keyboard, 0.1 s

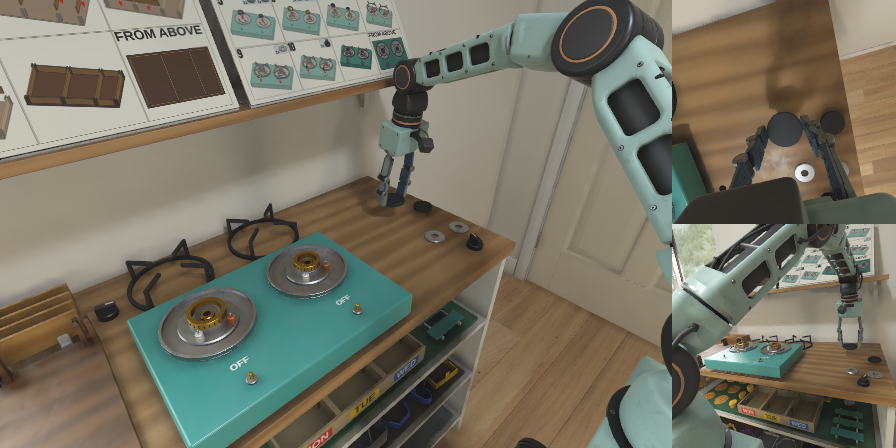R 129 435 831, -9 99 11, 76 0 64, 59. Base. Camera 1291, -1 53 85, 100 2 0

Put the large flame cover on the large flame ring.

> a6 r2 s8 x10
